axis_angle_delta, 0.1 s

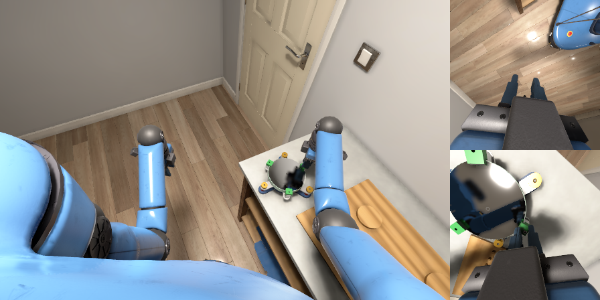R 620 -157 97, 0 1 -100, 100 -10 0, 16. L 420 363 98, 4 -2 -100, -99 -10 -4, 30. Base. Camera 98 22 852, 53 17 -83, 31 -95 0

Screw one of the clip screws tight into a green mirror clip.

right position: 0.0 0.0 0.0; rotation: 0.00 0.00 1.00 27.5
left position: 0.0 0.0 0.0
base: 0.0 0.0 0.0
